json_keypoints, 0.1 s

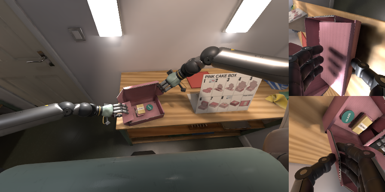R 543 -148 1013, 16 53 -83, -78 58 22, 0, tips 0 -9 144, 23 5 146, 0 6 146, -23 6 146. L 430 116 902, 15 -80 -58, -11 57 -82, 53, tips 0 37 145, 23 -35 146, 0 -34 147, -23 -35 146. Base. Head -4 54. Camera 128 -4 1502, 58 -4 -81, -7 -100 0
{"right": {"points": [524.1, -211.7, 1112.7, 551.1, -153.5, 1010.7, 535.5, -141.9, 1015.2], "thumb": [0.0, -9.5, 143.8], "index": [23.0, 5.4, 146.4], "middle": [0.0, 6.0, 146.0], "ring": [-23.0, 6.4, 146.4]}, "left": {"points": [411.2, 212.4, 971.4, 425.6, 136.7, 872.5, 433.6, 95.6, 931.8], "thumb": [0.0, 36.6, 144.9], "index": [23.0, -34.6, 146.5], "middle": [0.0, -33.7, 147.0], "ring": [-23.0, -34.6, 146.4]}, "base": [0.0, 0.0, 0.000], "head": [-0.068, 0.941]}

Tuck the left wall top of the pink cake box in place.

{"right": {"points": [523.7, -211.9, 1113.0, 550.7, -153.6, 1011.2, 535.1, -141.9, 1015.7], "thumb": [0.0, 6.7, 135.2], "index": [23.0, -1.8, 143.4], "middle": [0.0, -2.2, 142.5], "ring": [-23.0, -4.2, 141.6]}, "left": {"points": [415.9, 186.1, 984.4, 428.3, 120.9, 878.0, 437.4, 73.9, 932.7], "thumb": [0.0, 36.7, 145.5], "index": [23.0, -34.5, 146.8], "middle": [0.0, -33.2, 147.0], "ring": [-23.0, -34.8, 146.6]}, "base": [0.1, 0.0, 0.000]}
